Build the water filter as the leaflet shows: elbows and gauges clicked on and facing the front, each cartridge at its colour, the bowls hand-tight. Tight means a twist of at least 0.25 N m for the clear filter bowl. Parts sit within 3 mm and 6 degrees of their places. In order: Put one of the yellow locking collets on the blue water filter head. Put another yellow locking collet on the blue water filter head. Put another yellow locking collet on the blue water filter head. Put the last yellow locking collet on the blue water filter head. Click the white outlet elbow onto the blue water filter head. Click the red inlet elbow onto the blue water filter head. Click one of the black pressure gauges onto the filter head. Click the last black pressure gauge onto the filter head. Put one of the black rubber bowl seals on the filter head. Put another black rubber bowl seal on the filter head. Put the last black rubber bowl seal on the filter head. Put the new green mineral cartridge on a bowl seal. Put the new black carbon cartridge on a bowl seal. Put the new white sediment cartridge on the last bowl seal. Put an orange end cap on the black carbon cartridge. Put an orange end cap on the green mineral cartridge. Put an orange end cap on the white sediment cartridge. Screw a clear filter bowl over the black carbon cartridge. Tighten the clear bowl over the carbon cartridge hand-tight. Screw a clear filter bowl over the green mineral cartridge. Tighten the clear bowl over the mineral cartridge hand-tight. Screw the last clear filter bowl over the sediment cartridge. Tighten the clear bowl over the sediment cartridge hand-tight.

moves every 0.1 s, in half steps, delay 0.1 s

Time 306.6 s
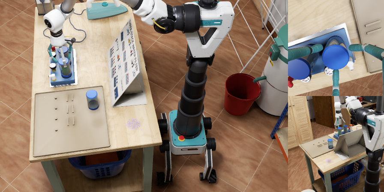C551 R392852592500600500445500416065t500461699i533519699m466520700e451708575

R503496501500348500500
R503496501500348500500
R503498501500350500500
R503498501500350500500
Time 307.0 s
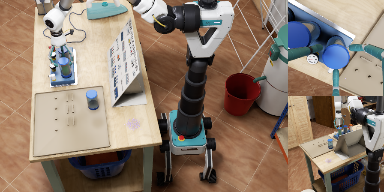C551 R392852592500600500526500403065t500461699i533519699m466520700e451707587

R503498501500350500500
R503496501500350500500
R502496499500350500500
R502498499500350500500
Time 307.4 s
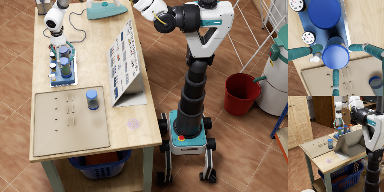C551 R392852592500600499589500454065t500461699i533519699m466520700e452708599

R502498499500358500500
R502498499501396502500
hold
hold
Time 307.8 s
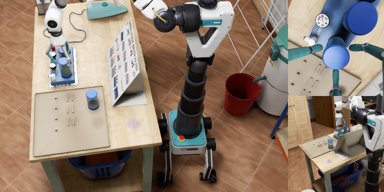C551 R392852592500600499597500524065t500461699i533519699m466520700e453712609

hold
R502498499500498500500
hold
hold
